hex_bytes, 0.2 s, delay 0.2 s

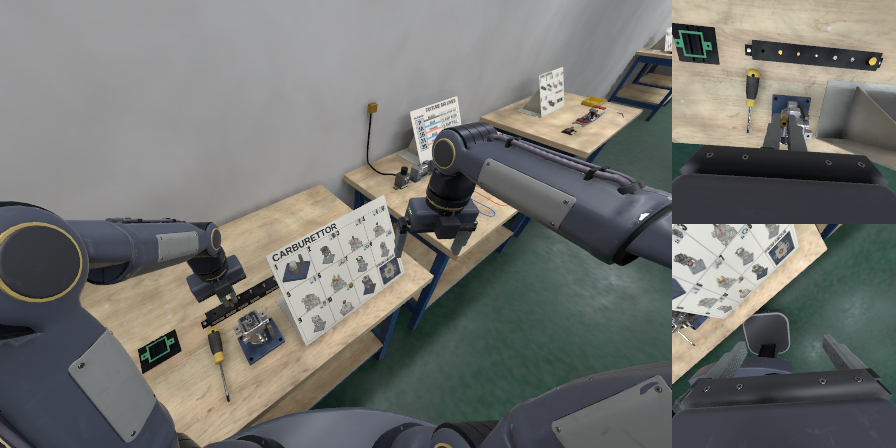R 188 403 349, 0 100 0, 100 0 6, 110. L -270 589 343, 0 100 0, 80 0 60, 9. Base. Camera 772, 0 69 73, 100 0 0

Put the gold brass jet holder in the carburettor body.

8008008008008008000007C1837800800800800FF5800800800
